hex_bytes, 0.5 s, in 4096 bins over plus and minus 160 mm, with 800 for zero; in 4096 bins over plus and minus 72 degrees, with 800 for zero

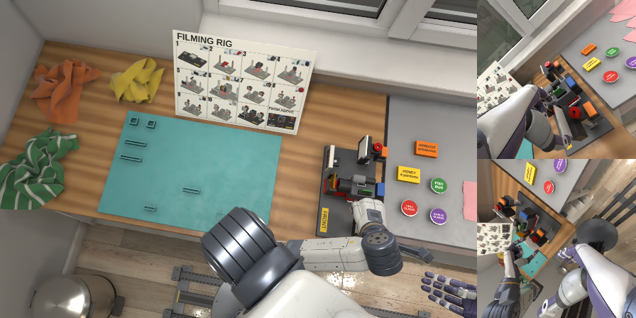R 456 860 -13, -94 -4 33, 4 97 24, 96, tips 15 -12 123, 21 106 124, 4 106 125, -13 107 122, -28 104 102. L 332 963 147, 1 100 0, -21 0 -98, 41, tips 15 -8 124, 15 -83 126, 7 -45 62, -10 -43 56, -22 -42 51. Base. Camera 1139, 0 95 31, 100 0 0

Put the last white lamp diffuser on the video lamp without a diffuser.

8008008008008008000008008008008008008008008008008008008008008008007F2800897800800800BAA800800800800800800800800800800800800800800800800800800
